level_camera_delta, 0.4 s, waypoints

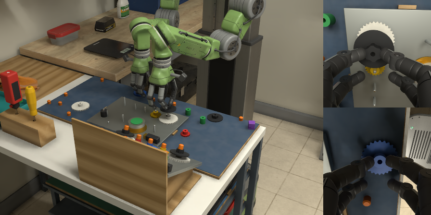R -79 761 1443, 0 100 -1, 53 1 85, 13, tips 18 -10 147, 18 19 147, -18 22 146, -18 -22 147. L -2 712 1249, 0 100 0, -53 0 -85, 16, tips 19 10 146, 18 -22 146, -18 -25 146, -18 25 146. Base. Camera 793, 0 50 86, 100 1 0

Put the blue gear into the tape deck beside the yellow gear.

R501501500500500500498t501497499i500495499m500500500r500500500 L499501501500500500485t500493497i500509497m500499500r500501500 B500500500
